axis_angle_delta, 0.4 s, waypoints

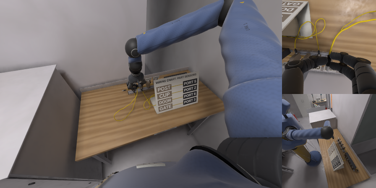R 701 -139 208, 28 -5 -96, -3 100 -7, 5, tips 0 -15 158, 15 11 160, -15 13 160. Base. Head -15 48. Camera 132 -27 771, 64 -17 -75, -26 -97 0

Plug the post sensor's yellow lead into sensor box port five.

position: 2.9 -9.9 -0.8; rotation: -0.88 0.19 0.45 15.0; gripper: 0.0; thumb: 0.0 0.7 -0.4; index: 0.0 -0.7 -0.3; middle: 0.0 -0.7 -0.3
base: 0.0 0.0 0.0
